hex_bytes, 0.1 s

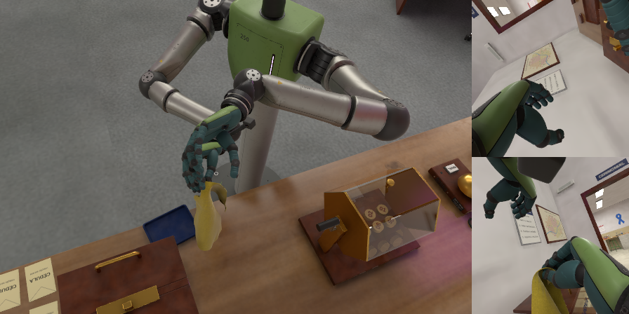R -35 719 408, 4 17 -98, -76 -63 -14, 0, tips 16 41 125, 22 52 126, 5 48 125, -12 48 122, -28 49 109. L -2 562 347, 19 18 -97, 97 13 21, 55, tips 15 -12 124, 21 -82 125, 4 -82 125, -13 -83 122, -27 -84 109. Camera 1094, 5 82 57, 100 -6 0

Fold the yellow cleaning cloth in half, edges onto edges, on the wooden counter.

800800800800800800FFF8008008008008008008008008008008008008008008007D980C7EE84C7FE80C6D3800800800800800800800800800800800800800800800
